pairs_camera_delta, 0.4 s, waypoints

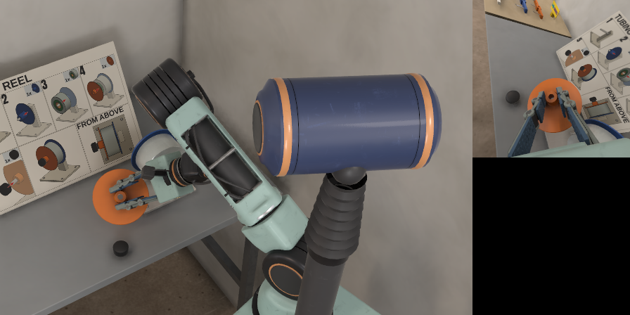R -260 88 1795, -76 30 57, -34 -94 3, 28. Base. Camera 2218, 7 -70 -71

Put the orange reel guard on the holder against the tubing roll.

position x=+56 y=-11 z=-3 rotation rx=+20.8 ry=-6.7 rz=-13.5 grip=-28 | base forward=+0 left=+0 turn_left=+0.0
